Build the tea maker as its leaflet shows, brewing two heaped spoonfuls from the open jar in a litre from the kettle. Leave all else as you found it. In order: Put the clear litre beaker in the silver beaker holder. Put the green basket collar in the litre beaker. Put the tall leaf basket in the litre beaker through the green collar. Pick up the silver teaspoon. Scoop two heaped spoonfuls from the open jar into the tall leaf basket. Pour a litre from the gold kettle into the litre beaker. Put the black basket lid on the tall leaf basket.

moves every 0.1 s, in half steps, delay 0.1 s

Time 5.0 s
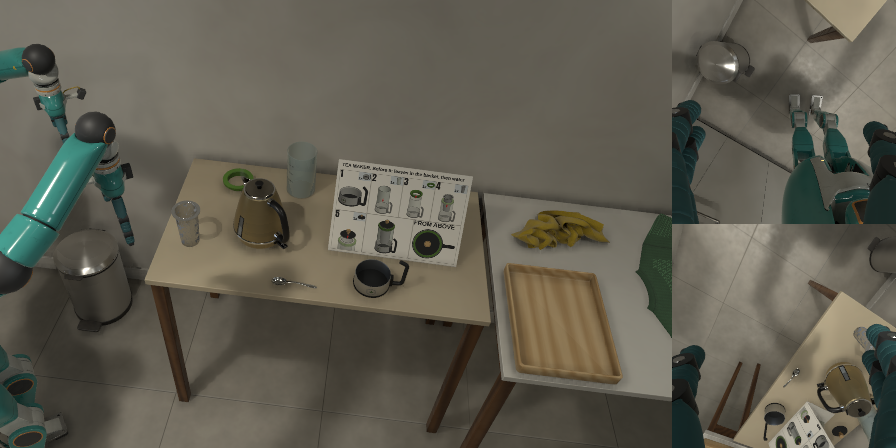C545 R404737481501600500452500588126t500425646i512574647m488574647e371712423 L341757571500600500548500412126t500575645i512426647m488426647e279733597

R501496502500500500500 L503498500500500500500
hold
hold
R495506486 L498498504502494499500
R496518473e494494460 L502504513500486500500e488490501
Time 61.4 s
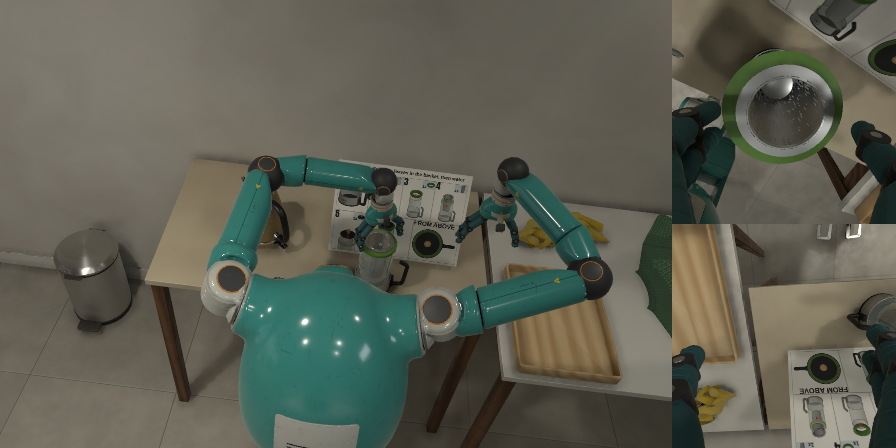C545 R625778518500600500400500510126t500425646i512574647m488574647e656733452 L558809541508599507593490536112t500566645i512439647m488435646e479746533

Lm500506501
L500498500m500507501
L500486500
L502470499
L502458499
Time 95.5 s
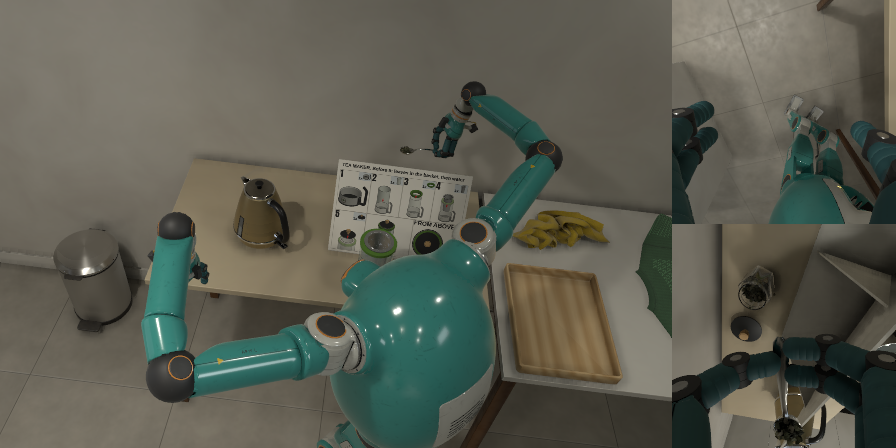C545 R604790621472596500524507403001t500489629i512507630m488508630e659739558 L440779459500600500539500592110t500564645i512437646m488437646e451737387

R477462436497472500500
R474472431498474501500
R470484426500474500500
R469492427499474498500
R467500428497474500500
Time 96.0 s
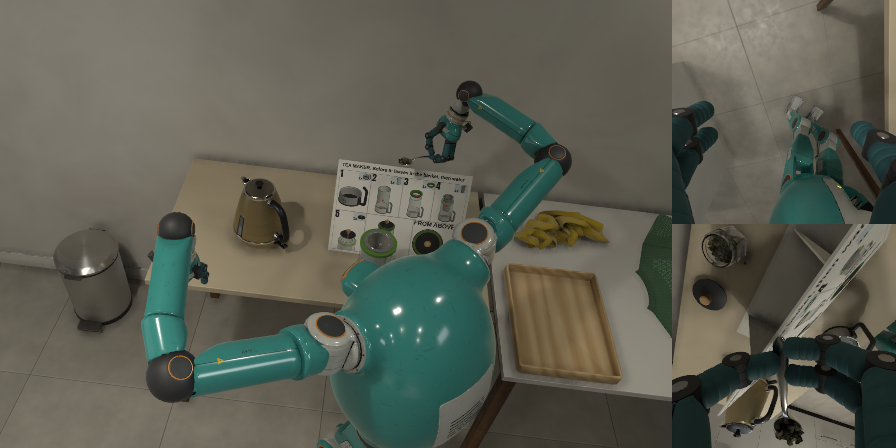C545 R597782602474596494548507412001t500489629i512507630m488508630e663738553 L440779459500600500539500592110t500564645i512437646m488437646e451737387

R465516429497478500500
R465528429498482501500
R466538434498488501500
R468546440498492501500
R471552445
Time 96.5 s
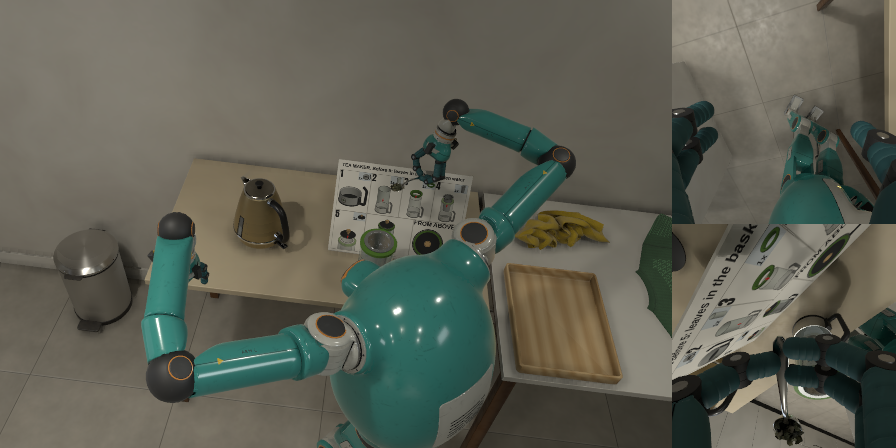C545 R588789583476596489562506421001t500489629i512507630m488508630e665737551 L440779459500600500539500592110t500564645i512437646m488437646e451737387

R473556448
R475556447500500500500
R476554444
R478550440
R479546442
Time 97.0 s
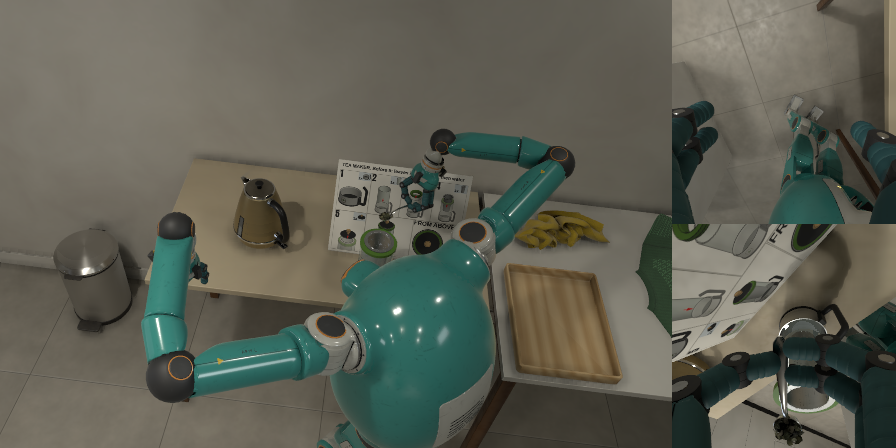C545 R580805567476596488563506422001t500489629i512507630m488508630e665738552 L440779459500600500539500592110t500564645i512437646m488437646e451737387

R486536451
R492522464
R496510481
hold
hold
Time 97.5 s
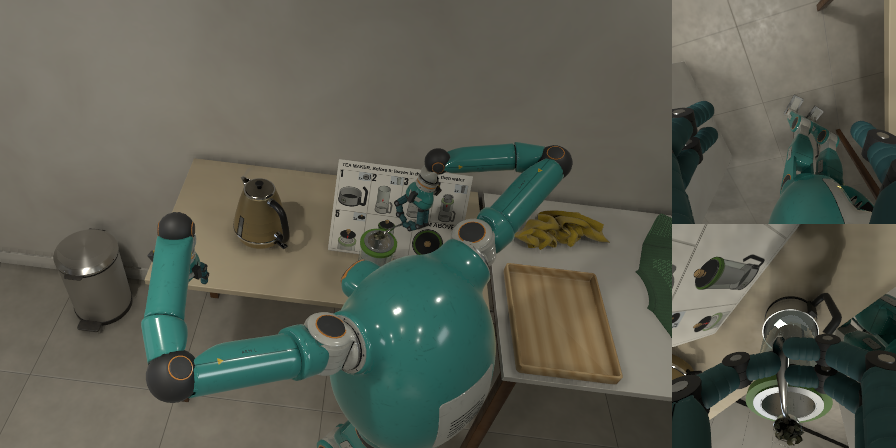C545 R578811559476596488562506422001t500489629i512507630m488508630e664739553 L440779459500600500539500592110t500564645i512437646m488437646e451737387

hold
R497490500504500492500
R496482501511500485500
R493476497518500477500
R495472496519500472500
R495468496521500471500
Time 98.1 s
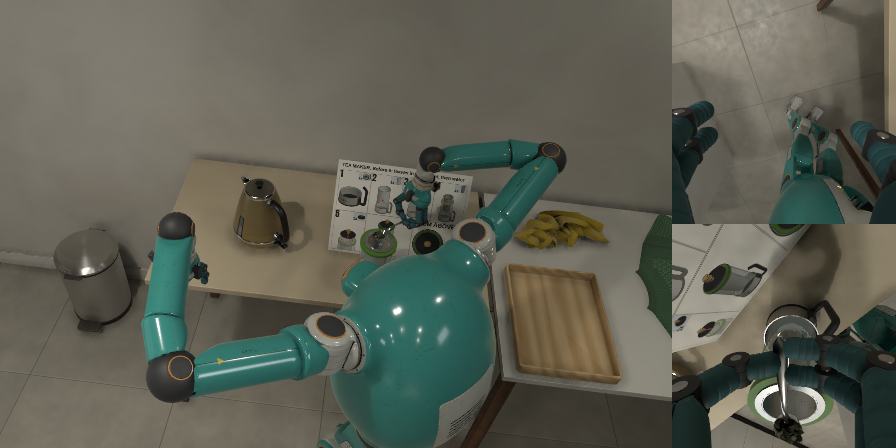C545 R578807559486599496563506423001t500489629i512507630m488508630e660739557 L440779459500600500539500592110t500564645i512437646m488437646e451737387

R496468498521500471500
R496470498523500470500
R495472496523500470500
R491474494522500472500
R489476491522500472500
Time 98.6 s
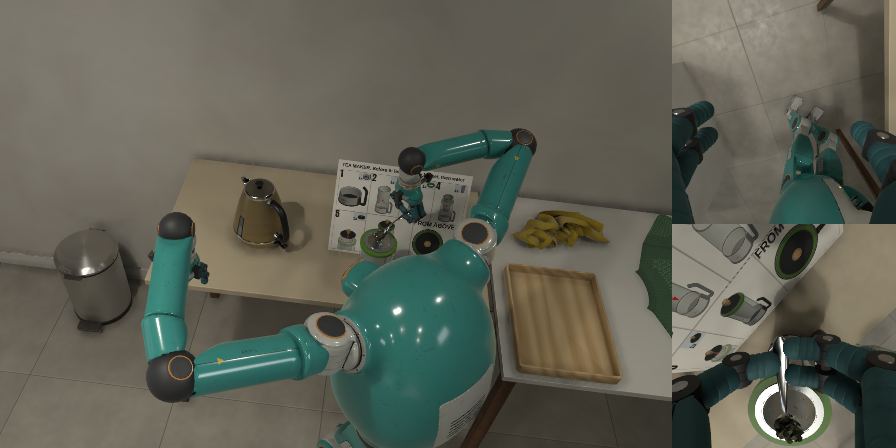C545 R577798558516597518564504424001t500489629i512507630m488508630e637737570 L440779459500600500539500592110t500564645i512437646m488437646e451737387

R488480489524500471500e400482524
R486484488524500471500e397472513
R485484486522500472500e399466502
R487482485522500472500e402464493
R488482486524500471500e402462485
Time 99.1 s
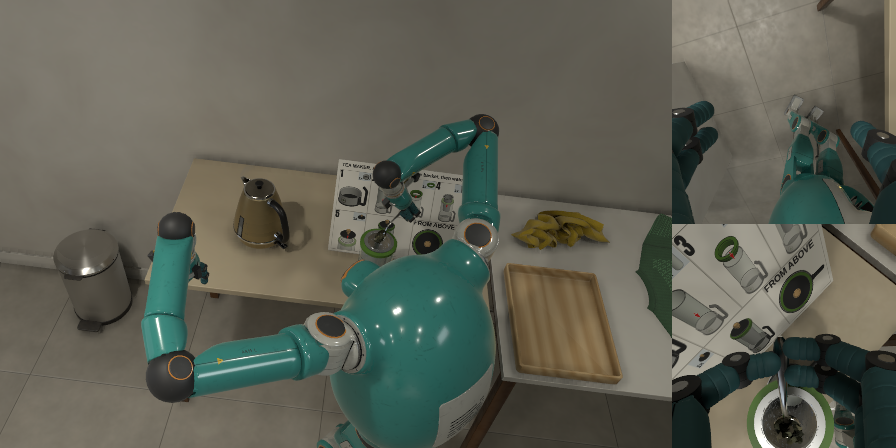C545 R574793556537585536565503424001t500489629i512507630m488508630e616732573 L440779459500600500539500592110t500564645i512437646m488437646e451737387

R486484488524500471500e405464479
R482488485521500473500e407466472
R479490483520500476500e407462460
R479494483520500476500e408468455
R477494482520500476500e410474451
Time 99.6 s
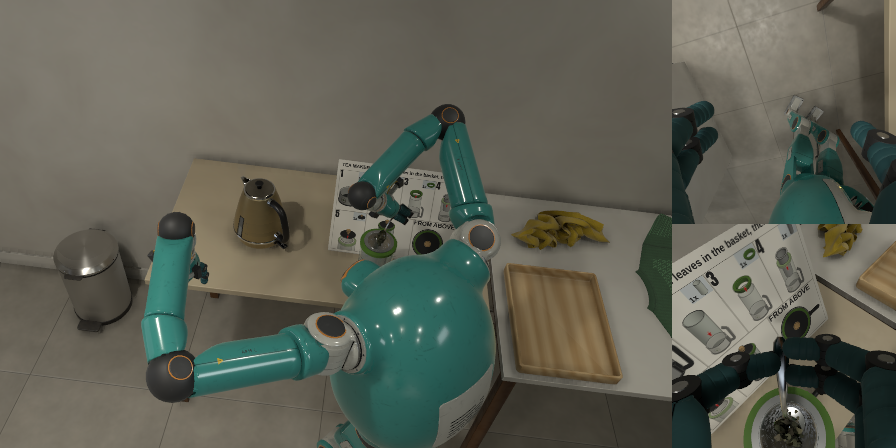C545 R570789552558562553566503425001t500489629i512507630m488507630e585721564 L440779459500600500539500592110t500564645i512437646m488437646e451737387

R477492482520500476500e414476443
R477496482520500476500e417484441
R477494482520500476500e421486436
R479496483518500477500e427492434
R482498485516500481500e440498442
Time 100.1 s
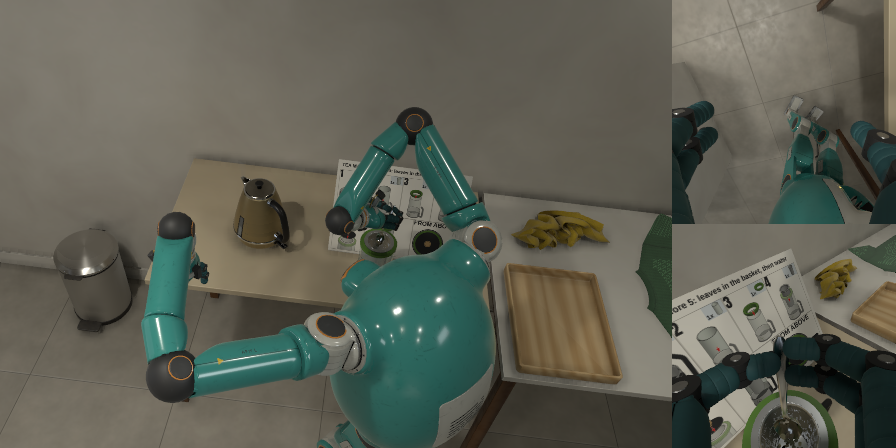C545 R565787548568538562567502425001t500489629i512507630m488507630e566716551 L440779459500600500539500592110t500564645i512437646m488437646e451737386

R488494489514500485500e456498450
R494500495508500490500e473502472
hold
hold
R501500502498500501500
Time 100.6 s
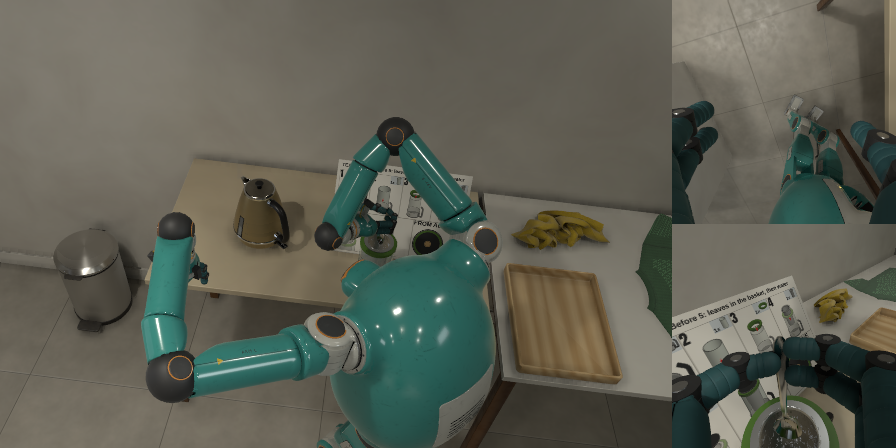C545 R562786545572523565567502426001t500489629i512507630m488507630e556716541 L440779459500600500539500592110t500564645i512437646m488437646e451737387

R506496505493500507500e518476497
R512490511488500514500e536454492
R519486513483500521500e558440496
R523482516481500525500e578436504
R525484519477500526500e591454522
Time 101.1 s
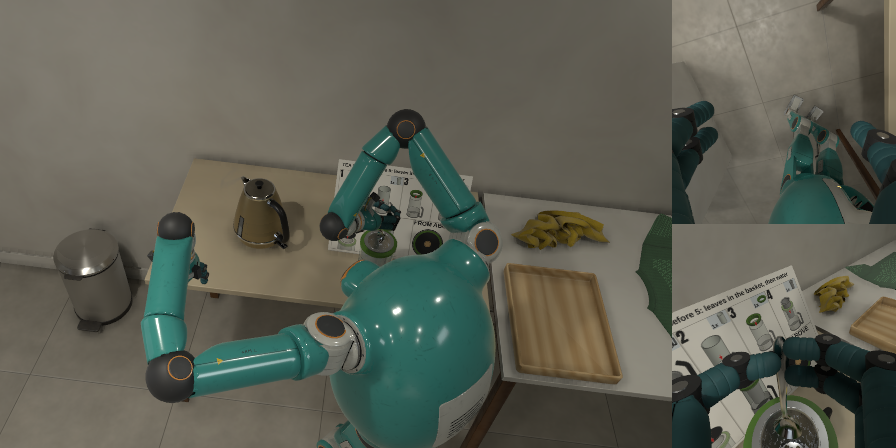C545 R564784547569535563567502425001t500489629i512507630m488507630e564708540 L440779459500600500539500592110t500564645i512437646m488437646e451737387

R525482522477498526500e605462532
R525484522477500526500e607476535
R524482520479500527500e611484533
R520486515483500521500e593496528
R515488511489500515500
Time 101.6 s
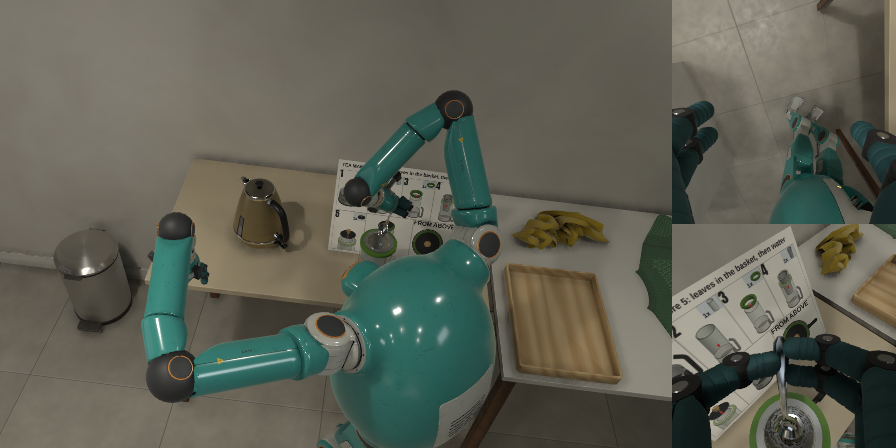C545 R571781553557563553566503425001t500489629i512507630m488507630e591699548 L440779459501600500539500592110t500564645i512437646m488437646e451737387

R509496506493500507500
R502500503
hold
hold
R506492513501504502500
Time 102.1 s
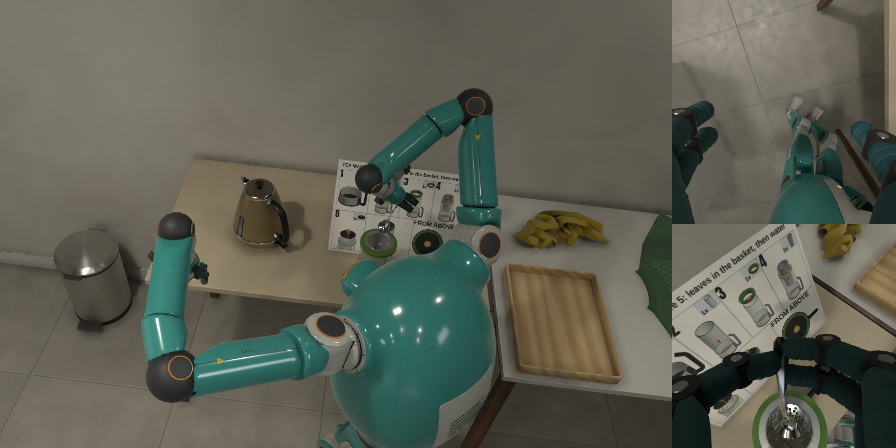C545 R573779554552570549566503425001t500489629i512507630m488507630e601699551 L440779459500600500539500592110t500564645i512437646m488437646e451737387

R512484531500508503500
R518478553497512507500
R523472572499518508500
R528466585499524513500
R532462595499528513500
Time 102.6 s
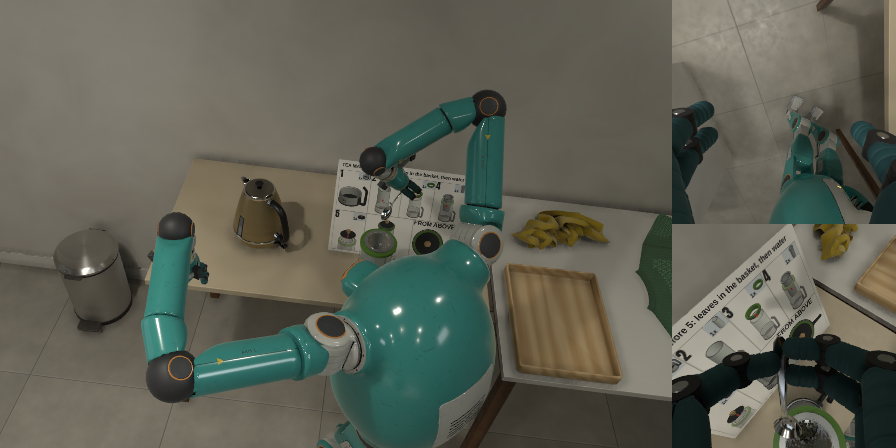C545 R576775565553573543559505419001t500489629i512507630m488507630e612702554 L440779459500600500539500592110t500564645i512437646m488437646e451737387

R539466597499530513500e560526512
R540474596498530514500e550524509
R536478597499530516500e536522509
R534482601500530514500e520520511
R534494598499530513500
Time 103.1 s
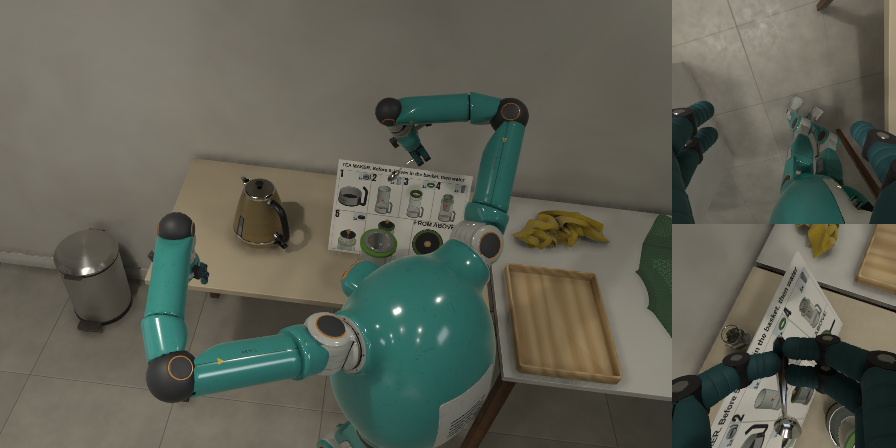C545 R587766593552582524530509405001t500489629i512507630m488507630e628710558 L440779459500600500539500592110t500564645i512437646m488437646e451737387

R538506596499530513500
R541524591500530514500
R544542584500526514500
R541560573501522512500
R536574562501518509500
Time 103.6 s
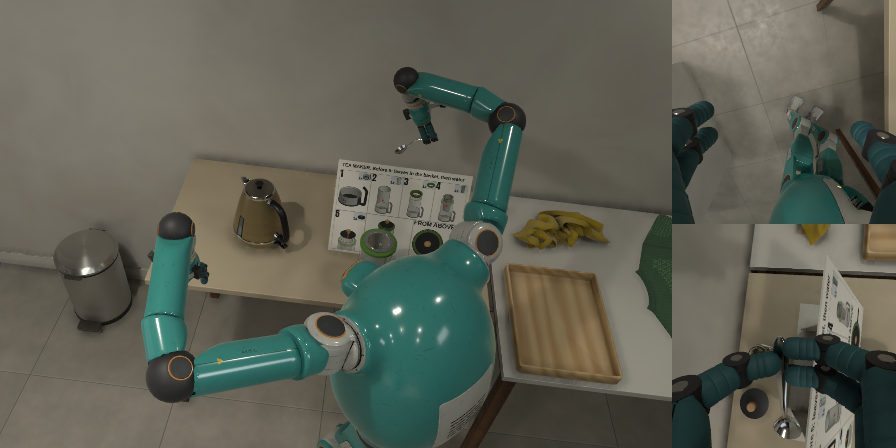C545 R597771615546588510504509401001t500489629i512507630m488507630e629716563 L440779459500600500539500592110t500564645i512437646m488437646e451737387

R534584552500512507500
R531588544501508504500e506550525
R531592537e509552523
R533592533e507546520
R531582530e503538515
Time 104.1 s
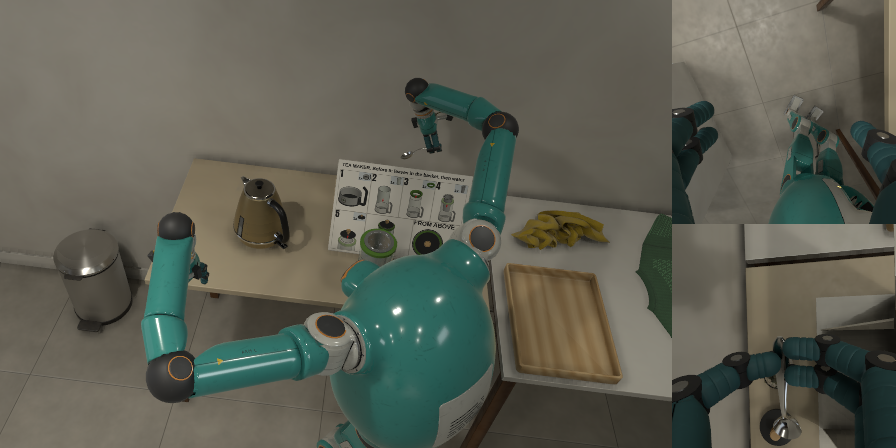C545 R606793628543590504492508401001t500489629i512507630m488507630e629728569 L440779459500600500539500592110t500564645i512437646m488437646e451737386

R529570524e506540515
R523550518e507532510
R519536513
R509516509
hold
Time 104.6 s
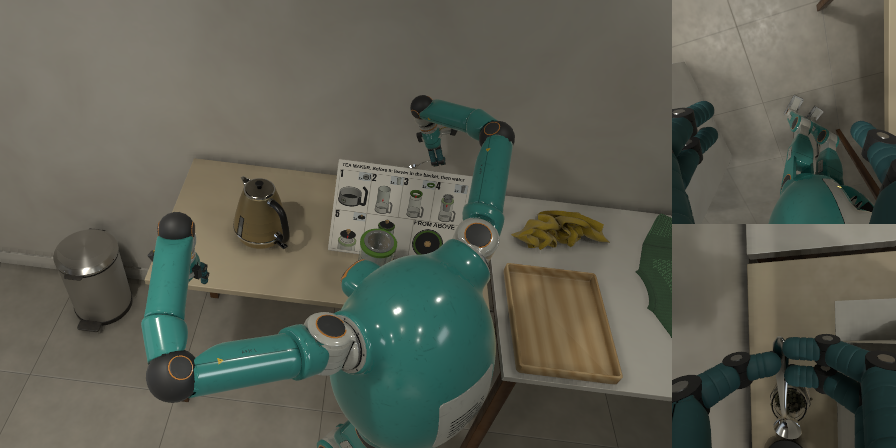C545 R613810635542590505493509401001t500489629i512507630m488507630e630737572 L440779459500600500539500592110t500564645i512437646m488437646e451736386

R499500498
hold
hold
R496500501499500491500
R491502501499500481500
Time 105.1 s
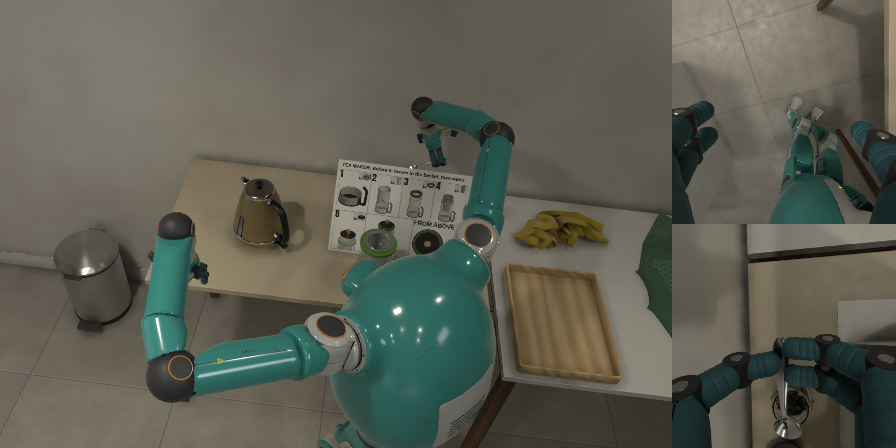C545 R614811635542590505493509401001t500489629i512507630m488507630e630737573 L440779459500600500539500592110t500564645i512437646m488437646e451737387

R485504503499498471500
R483502504499498467500
R482504503498498465500
R485506503499498464500
R485520503499498471500
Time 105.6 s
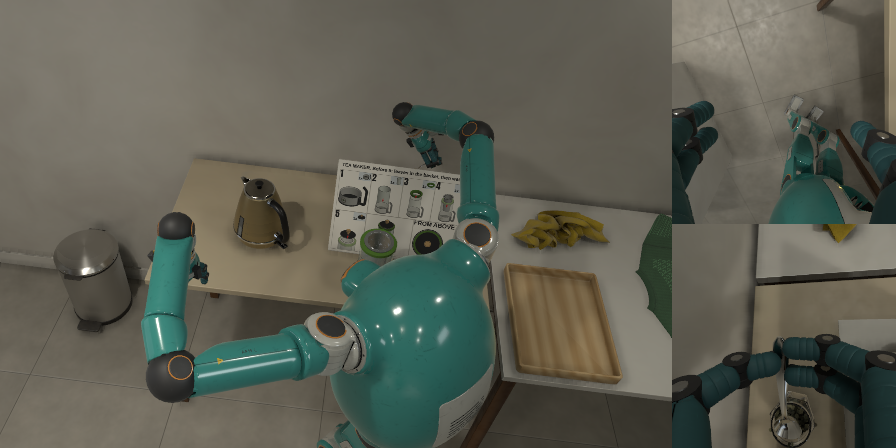C545 R611811635564577505496509400001t500489629i512507630m488507630e615741576 L440779459500600500539500592110t500564645i512437646m488437646e451737387

R487536502498498480500
R493542500498498487500
R494540499500500493500
R494536499500500497500
R494534499
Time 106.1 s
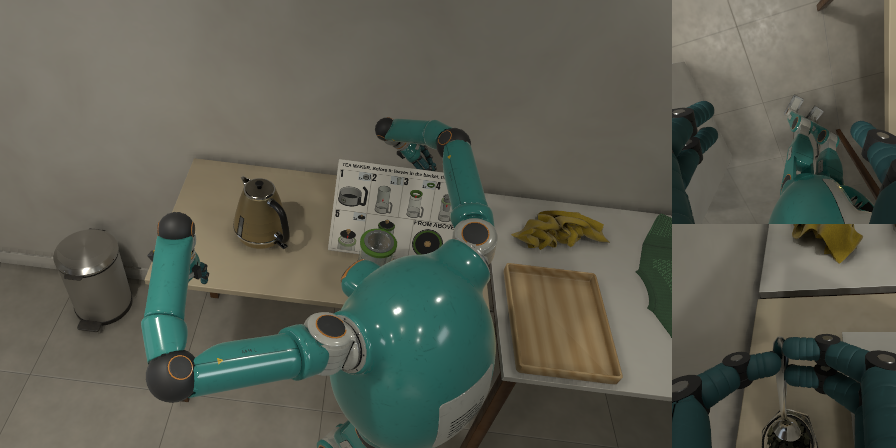C545 R608819636576564505499508400001t500489629i512507630m488507630e603750578 L440779459500600500539500592110t500564645i512437646m488437646e451737387

R496530501
R494528502
R493524505500500503500
R493522505502500506500
R497518502502500510500
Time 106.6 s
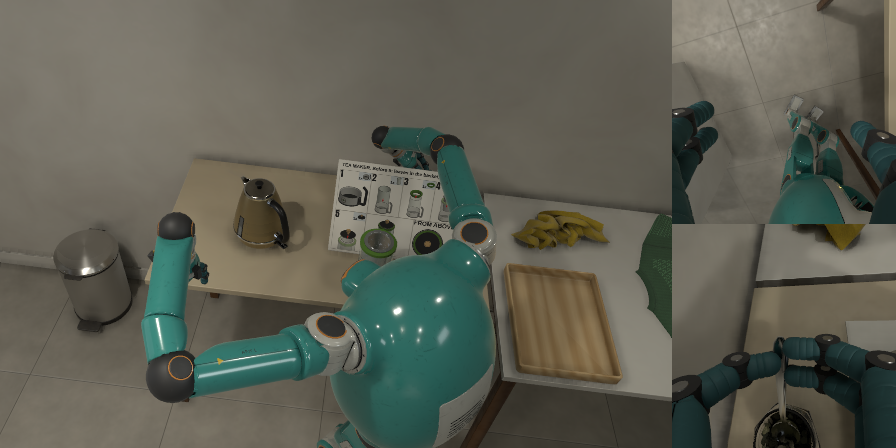C545 R607827636576565505499508400001t500489629i512507630m488507629e600756579 L440779459500600500539500592110t500564645i512437646m488437646e451737387

R500514500500500514500
R503508500501500516500
R504502499503500518500
R509498499503500515500
R512496499502500513500
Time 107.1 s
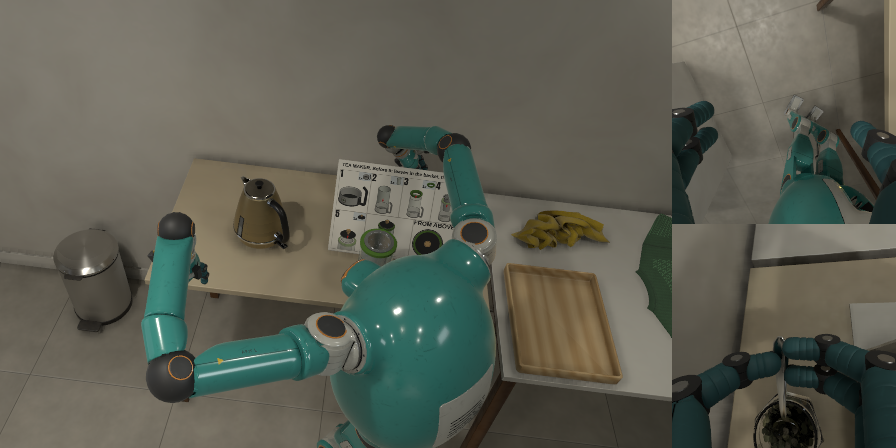C545 R607830636567574506498510400001t500489629i512507630m488507629e606753579 L440779459500600500539500592110t500564645i512437646m488437646e451737387

R513496498500500514500
R513494498501500516500
R515492497501500516500
R517492496502500513500
R517494496502500513500
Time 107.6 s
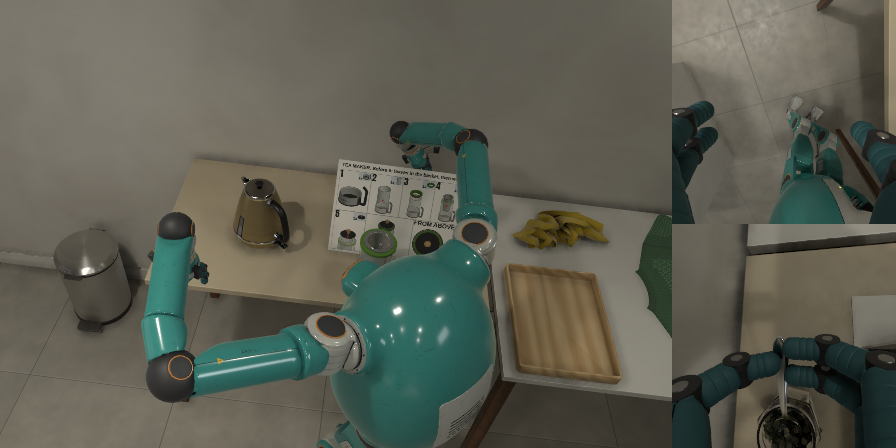C545 R610829636556582507497511401001t500489629i512507630m488507630e617748578 L440779459500600500539500592110t500564645i512437646m488437646e451737387

R515494497500500514500
R514494500501500516500
R513494501503500515500
R512496499502500513500
R512498499500500514500
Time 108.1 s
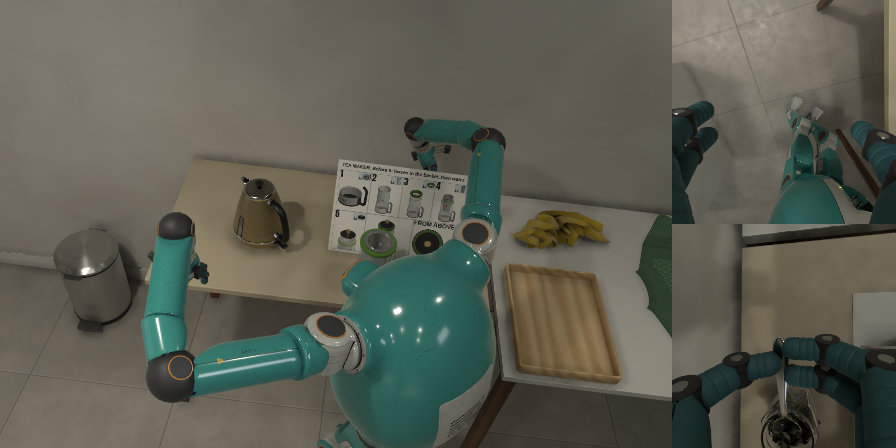C545 R613828635545589509495512401001t500489629i512507630m488507630e627745575 L440779459500600500539500592110t500564645i512437646m488437646e451737387

R512502499501500516500
R512504499503502515500
R509506499500500514500
R509508499500500514500
R507508500500500514500
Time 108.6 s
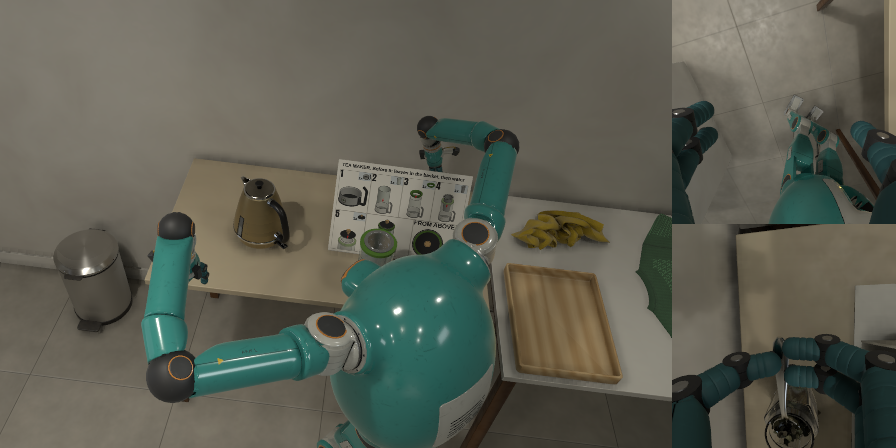C545 R616829635532594510493513401001t500489629i512507630m488507630e636744573 L440779459500600500539500592110t500564645i512437646m488437646e451737387

R507506500503500515500
R506508498503500515500
R505510497502500513500
R503510498500500514500
R504508499501500516500
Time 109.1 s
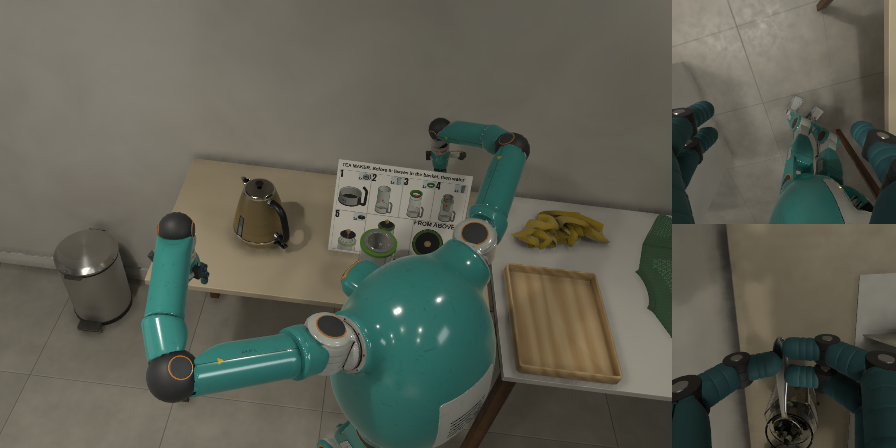C545 R617831635520597512492514401001t500489629i512507630m488507630e642744570 L440779459500600500539500592110t500564645i512437646m488437646e451737387

R506508498503500515500
R506508498503500515500
R504506499501500516500
R504506499500500514500
R503508500500500514500
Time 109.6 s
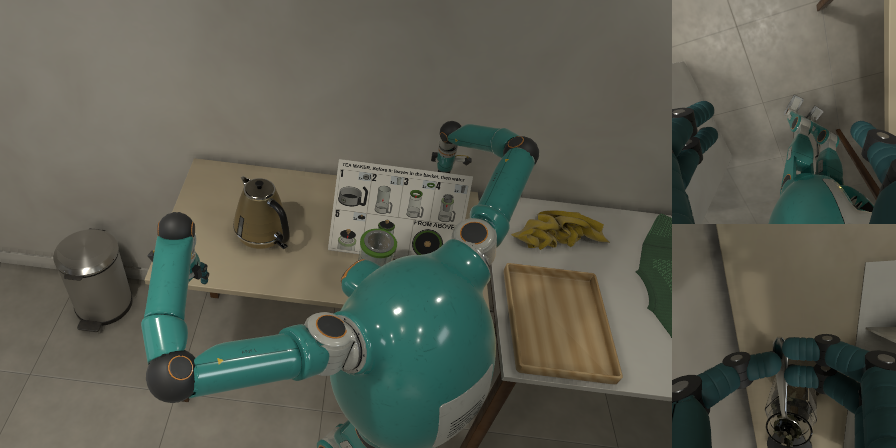C545 R618833634506599513489514402001t500489629i512507630m488507630e648745567 L440779459500600500539500592110t500564645i512437646m488437646e451737387

R501510502501500516500
R501510502501500516500
R501510502504500517500
R502510499504500517500
R502510499501500516500
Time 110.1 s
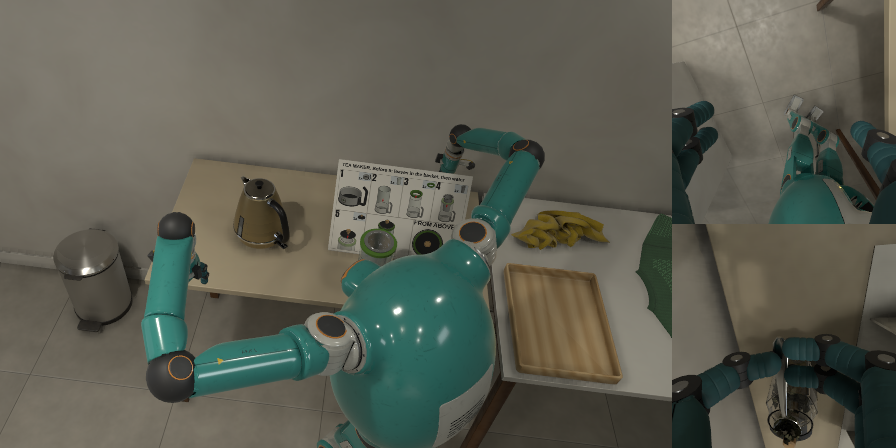C545 R618836635492599515488514402001t500489629i512507630m488507630e652746565 L440779459500600500539500592110t500564645i512437646m488437646e451737387

R500510500501500516500
R501510502501500516500
R503510500501500516500
R503508500502500513500
R500504500501500509500
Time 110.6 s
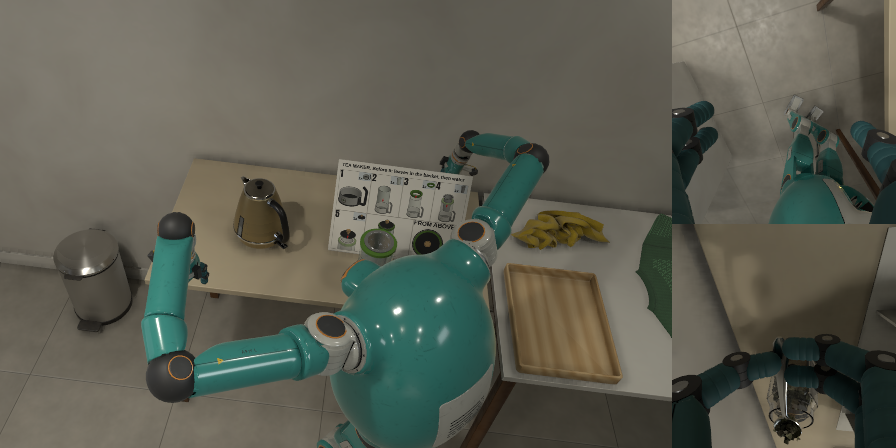C545 R618838635477596516485513402001t500489629i512507630m488507630e655747564 L440779459500600500539500592110t500564645i512437646m488437646e451737387

hold
hold
hold
hold
hold
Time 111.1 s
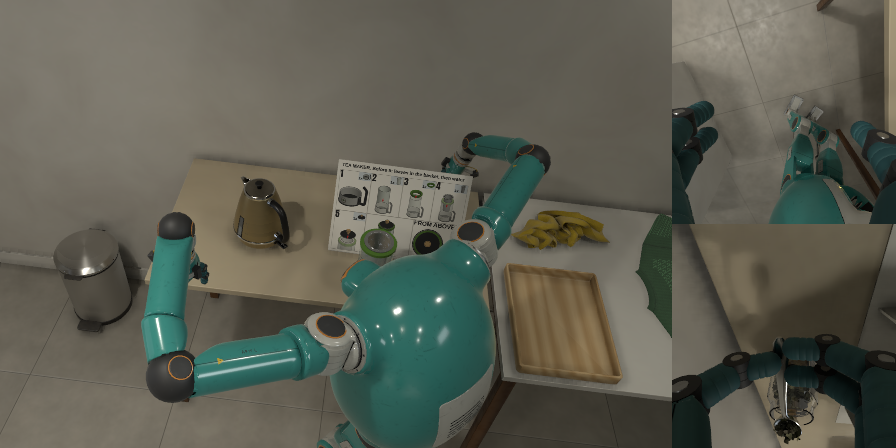C545 R618839635474595517485513402001t500489629i512507630m488507630e655747563 L440779459500600500539500592110t500564645i512437646m488437646e451737387

R497484495500498500500
R493464490500496500500
R490442490500492500500
R491428491499490498500
R490422492499488498500
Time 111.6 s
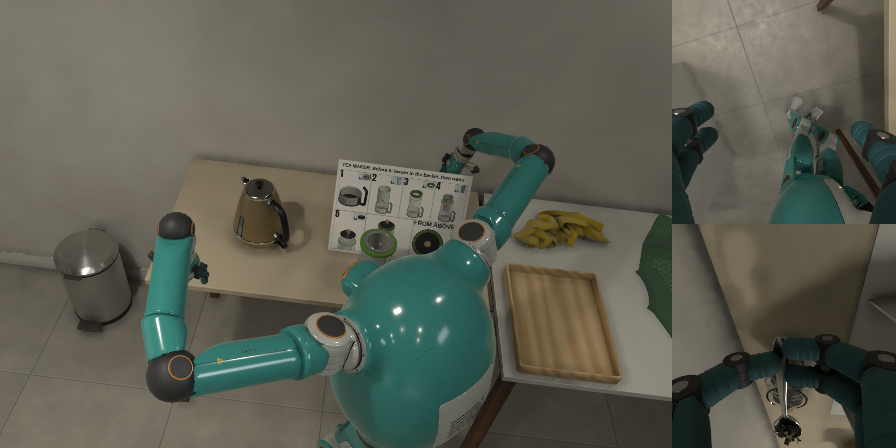C545 R617832633473595516488513402001t500489629i512507630m488507630e658745561 L440779459500600500539500592110t500564645i512437646m488437646e451737387

R489420491499488498500
R490420490499486498500
R490422490497484500500
R490424485497484500500
R485424479499482498500
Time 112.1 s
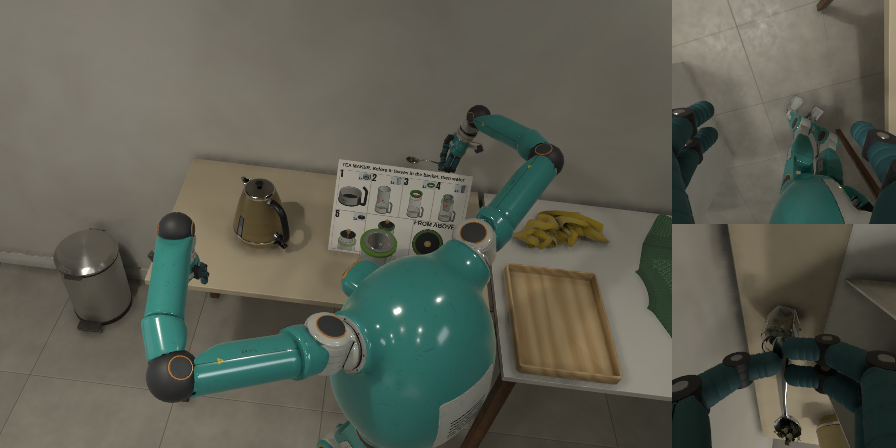C545 R614810631473595512501513401001t500489629i512507630m488507630e661741557 L440779459500600500539500592110t500564645i512437646m488437646e451737387

R482424471499480498500
R480428465497478500500
R476434458497476500500
R470440453499474498500
R467452442499474498500
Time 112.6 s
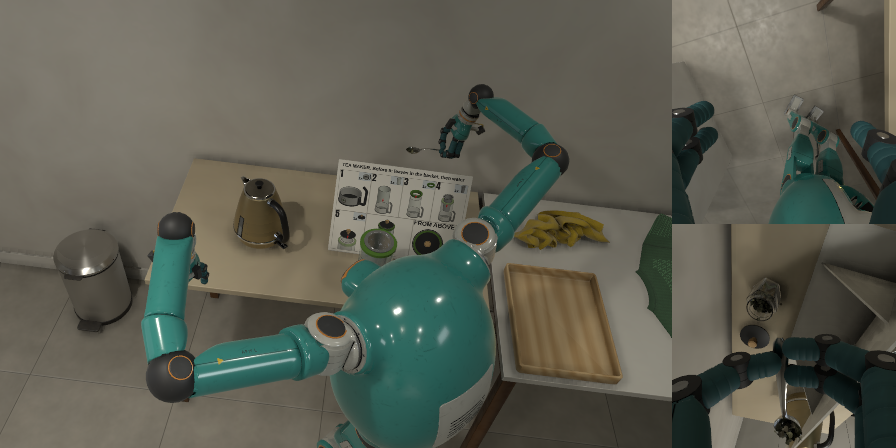C545 R609789621472596505522511403001t500489629i512507630m488507630e663738554 L440779459500600500539500592110t500564645i512437646m488437646e451737387

R466468434497474500500
R464480430497474500500
R464488430496474498500
R464498428496476498500
R463508426497478500500
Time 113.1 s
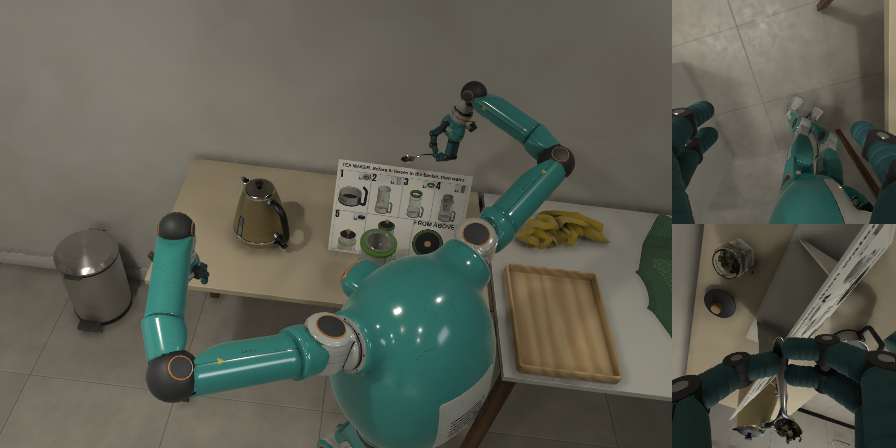C545 R600782605474596498543510410001t500489629i512507630m488507630e665737551 L440779459500600500539500592110t500564645i512437646m488437646e451737387

R466518426497480500500
R468526430497482500500
R470534433498484501500e508508494
R471540435498486501500e507510495
R471542437500490500500
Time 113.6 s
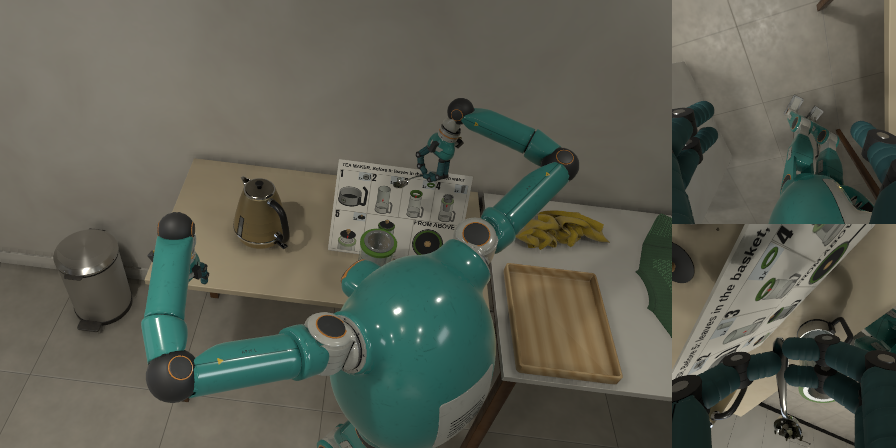C545 R591788585476597492558508419001t500489629i512507630m488507630e668738549 L440779459500600500539500592110t500564645i512437646m488437646e451737387

R473546441499494498500
R476550444
R477554446
R475552447
R475548449
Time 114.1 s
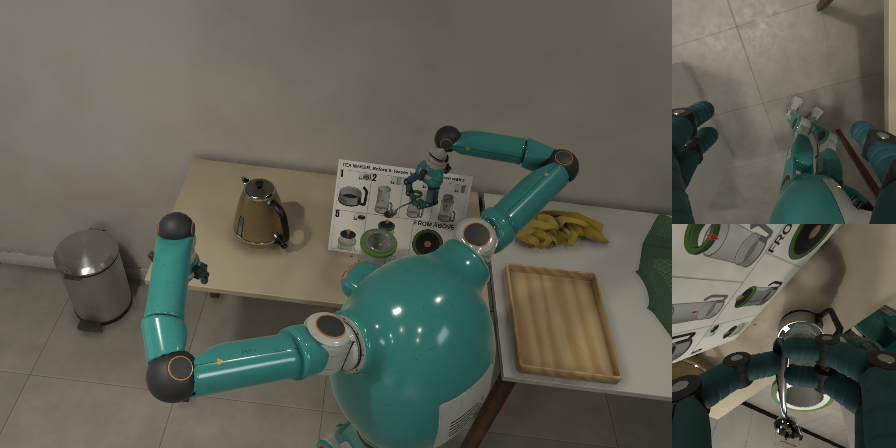C545 R584801569477597490563507422001t500489629i512507630m488507630e667739549 L440779459500600500539500592110t500564645i512437646m488437646e451737387

R479540459
R485530471
R492516486
hold
hold
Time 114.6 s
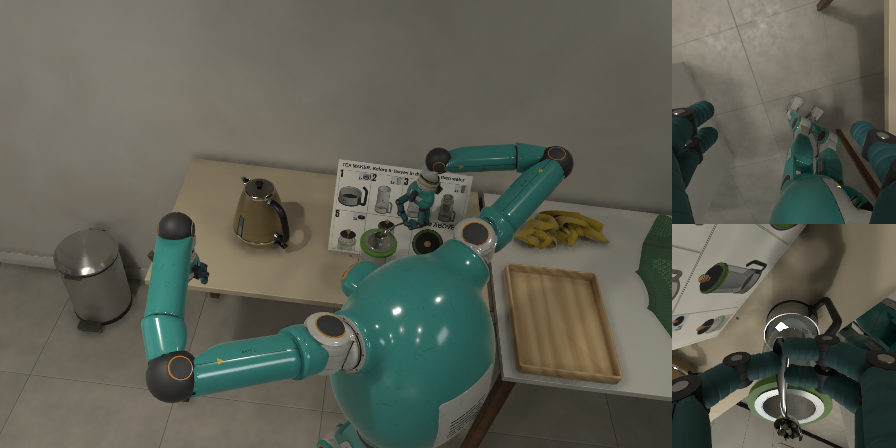C545 R579810559477597490563507422001t500489629i512507630m488507630e665739552 L440779459500600500539500592110t500564645i512437646m488437646e451737387

hold
hold
R500498500
R499492498507500495500
R498484497512500486500
